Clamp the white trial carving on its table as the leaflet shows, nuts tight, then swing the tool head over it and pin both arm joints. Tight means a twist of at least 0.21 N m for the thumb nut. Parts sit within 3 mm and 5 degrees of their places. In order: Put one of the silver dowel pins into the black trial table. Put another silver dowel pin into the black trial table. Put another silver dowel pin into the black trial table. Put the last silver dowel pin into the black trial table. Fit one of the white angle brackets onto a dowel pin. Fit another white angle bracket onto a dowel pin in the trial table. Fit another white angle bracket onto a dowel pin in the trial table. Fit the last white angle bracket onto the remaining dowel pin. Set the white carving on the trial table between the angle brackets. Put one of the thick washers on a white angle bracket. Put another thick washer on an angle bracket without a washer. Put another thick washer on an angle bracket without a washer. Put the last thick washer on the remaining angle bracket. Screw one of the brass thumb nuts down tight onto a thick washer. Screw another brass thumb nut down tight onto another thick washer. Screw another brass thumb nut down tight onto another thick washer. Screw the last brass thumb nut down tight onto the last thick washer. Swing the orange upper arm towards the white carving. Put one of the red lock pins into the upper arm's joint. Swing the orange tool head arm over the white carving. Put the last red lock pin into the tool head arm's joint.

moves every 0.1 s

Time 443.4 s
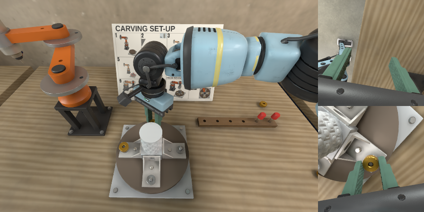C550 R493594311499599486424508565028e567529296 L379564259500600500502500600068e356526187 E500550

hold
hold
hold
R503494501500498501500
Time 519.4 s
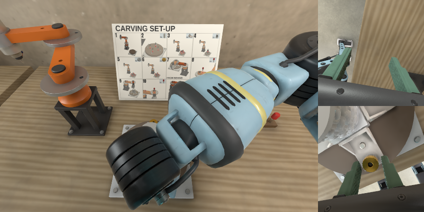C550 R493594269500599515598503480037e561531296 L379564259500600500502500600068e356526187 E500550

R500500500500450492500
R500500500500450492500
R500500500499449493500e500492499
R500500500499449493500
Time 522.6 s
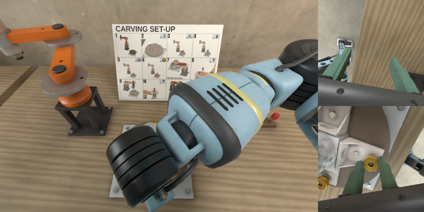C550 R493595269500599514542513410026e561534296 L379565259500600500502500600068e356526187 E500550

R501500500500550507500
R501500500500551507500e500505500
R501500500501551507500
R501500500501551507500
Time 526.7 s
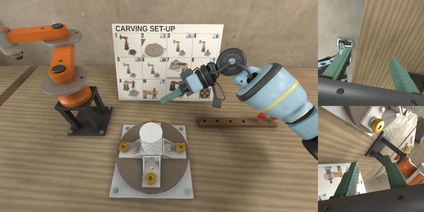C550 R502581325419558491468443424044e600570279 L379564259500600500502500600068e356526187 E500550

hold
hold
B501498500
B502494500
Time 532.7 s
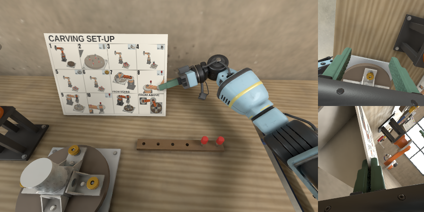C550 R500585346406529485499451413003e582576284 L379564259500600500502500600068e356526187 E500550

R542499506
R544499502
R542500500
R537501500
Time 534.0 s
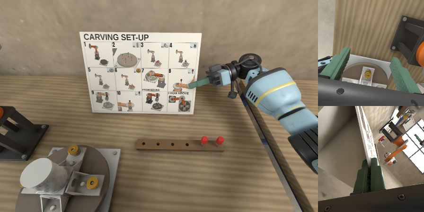C550 R527585348406529485498451413003e594574280 L376559262500600500502500600072e355525191 E500550

L475481534e495489533
L472486540500499500500e494497537
L473491539500498501500e494507539
L482495528500497501500e496510530
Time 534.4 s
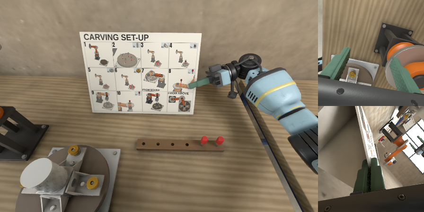C550 R526585348406529485498451413003e594574280 L365552278500600500501500600072e353524207 E500550

L492498514500496500500e498510518
L496498508501496501500e499509513
L497497508501496501500e499508510
L497498509500496500500e500507511
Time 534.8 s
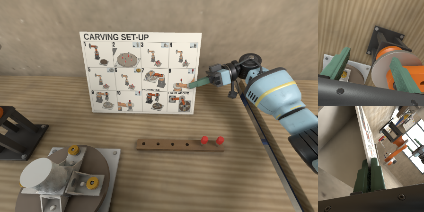C550 R527585348406529485498451413003e594574280 L362551284500600500495500600072e352528214 E500550

L497499508500496500500e500505509
L496500507500496500500e501500505
L497499507500496500500e501493504
L498499508500496500500e501492503
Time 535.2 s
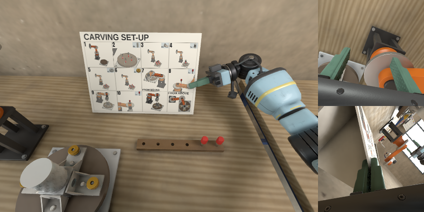C550 R527585348406529485498451413003e594574280 L361551287500600500488500599072e352528217 E500550

L498498509500496500500e502487503
L497498508500496500500
L497498509500495501500
L496496519500483500500
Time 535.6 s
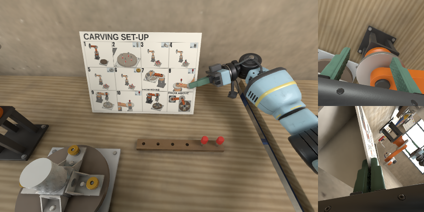C550 R527585348406529485498451413003e594574280 L360550290500600500482500598072e353521218 E500550

L497494531501469500500
L500493535501462500500
L503494532501460500500
L506494528501459500500
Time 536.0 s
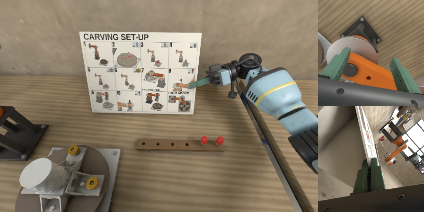C550 R526585348406529485498451413003e594574280 L359547304500600499434500575072e361502228 E500550

L508495525501459500500
L508496524501459500500
L507497524501459500500
L508499525501459500500
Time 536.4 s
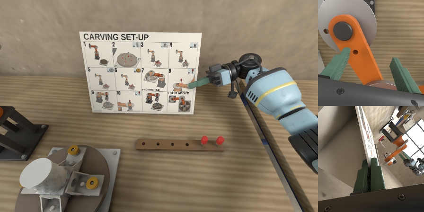C550 R526585348406529485498451413003e594574280 L363546315500600499402500522072e368494238 E500550

L508502524500460500500e513495524
L507510520500466500500
L504519515501475500500
L502523508501486500500
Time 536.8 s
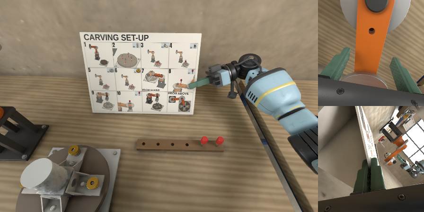C550 R526585348406529485498451413003e594574280 L366550324500600499404500471072e373493247 E500550

L501523503
L500515500500499500500
hold
L500501500
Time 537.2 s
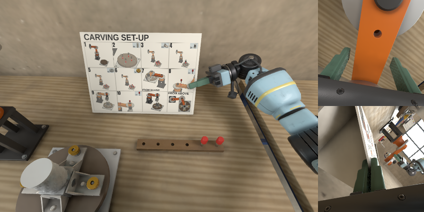C550 R527585348406529485498451413003e594574280 L366557324500600499406500467072e372495248 E500550

hold
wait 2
L500499500500500500460
L500499500500500500460
L500500501500500500460
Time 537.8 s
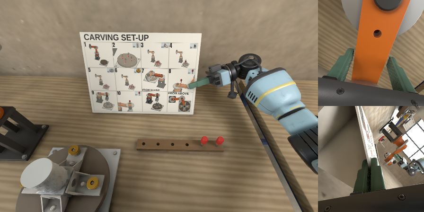C550 R526585348406529485498451413003e594574280 L366557324500600500406500467053e372495248 E500550

L500500501500500500460
L498500500500500500490
L498500500500500500490
L500501502500502500490
L502502506500505499500
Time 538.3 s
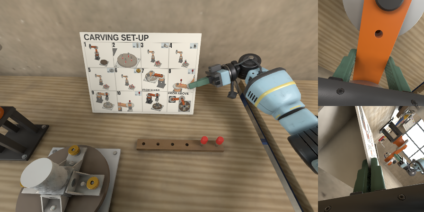C550 R526585348406529485498451413003e594574281 L366557325501600499405500468049e372495248 E500550

L506502510500510499500
L512502510501515499500
L515502510502519499500
L517502508502519499500
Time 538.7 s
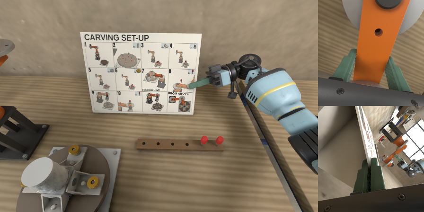C550 R526585348406529486498451413003e594574281 L371557326501600498400501491050e374495251 E500550

L517502507502519499500
L517502505502519499500
L517502504502518499500
L517501503501518499500
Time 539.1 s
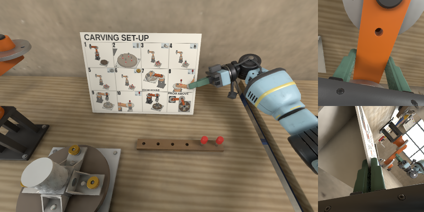C550 R527585348406530486498451413003e594574281 L378557326500600498402501518049e374495251 E500550

L518501502501519498500
L518501500502519498500
L518501499502519498500
L518501497501519498500
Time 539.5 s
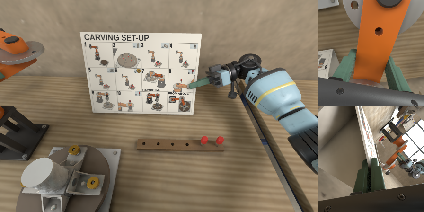C550 R527585348406530485498451413003e594574281 L384557324500600499411501545050e373494250 E500550

L517501496501519498500
L517501495501518498500
L516501494500518498500
L516501492500519498500e494505495
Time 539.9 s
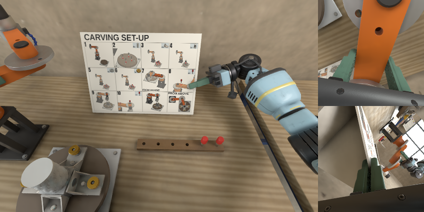C550 R527585348406530485498451413003e594574281 L390557320500600499427501568050e372494247 E500550

L515501491500519498500e493506494
L515501490500519498500e494505493
L514501489500519498500
L513501488500519498500
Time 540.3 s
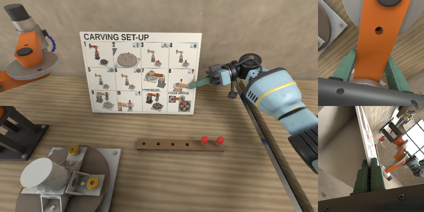C550 R527585348406530485498451413003e594574280 L395557315500600499449501586049e369496244 E500550

L512500487500518498500
L510500487500518498500
L509500486500519499500
L508500485500519499500
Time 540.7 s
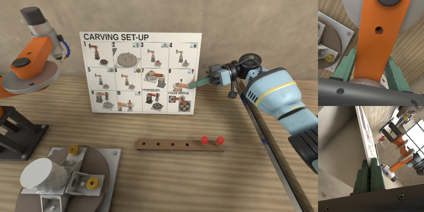C550 R527585348406530485498451413003e594574280 L397556309501600499475501597049e366498239 E500550

L507500486500517499500
L506500488499513499500
L504500492499509499500
hold
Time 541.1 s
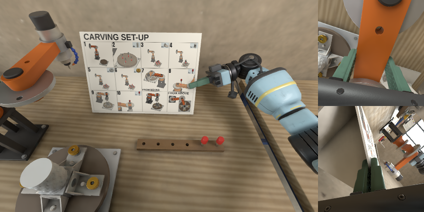C550 R527585348406530485498451413003e594574280 L398556304501600499492501600049e364501236 E500550

L503500499
hold
hold
L503500500500501499500
hold
L503500499
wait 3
R486500500
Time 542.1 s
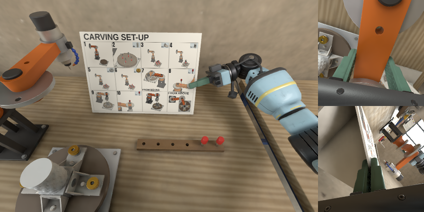C550 R527585348406530485498451413003e594574280 L398556304501600499493501600049e364501236 E500550

R471500500
R461499498
R459499497
R458500496
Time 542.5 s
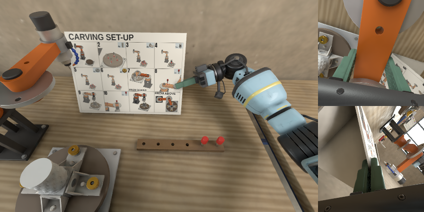C550 R511585347406530486498451413003e588576282 L398556304501600499493501600049e364501236 E500550

R460500497
R465501498
R471501499
R484501499
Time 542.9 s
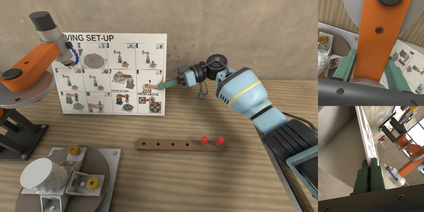C550 R495585346406530485498451413003e580576284 L398556304501600499493501600049e364501236 E500550

hold
R500501500
hold
R500501500500500499540 L503500500500501499523
R500501500500500499540
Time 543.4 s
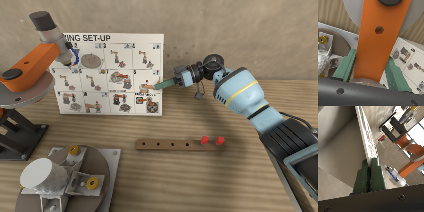C550 R494585346406530485498451413011e579576284 L398556304501600499494501600050e363501236 E500550

R501500500500500500533
hold
R500500500
hold
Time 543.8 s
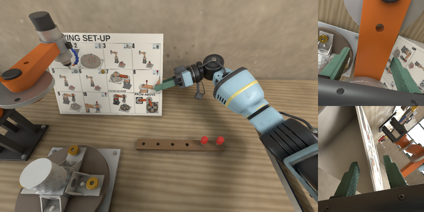C550 R494585346406530485498451413044e579576284 L399556304502600499494501600072e363501236 E500550

R502500500 L500498500
R512500500 L500489499
R522500500 L499479497
R526498498501500499500 L494476486
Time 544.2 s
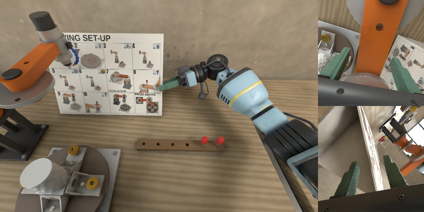C550 R499585346406530485498451413044e582576283 L399552303502600499494501600072e364500235 E500550

R525496494503499496500 L487479473
R522496481509497487500 L482486464
R521497469514495478500 L480491461500499501500
R517499471512495480500 L485495468
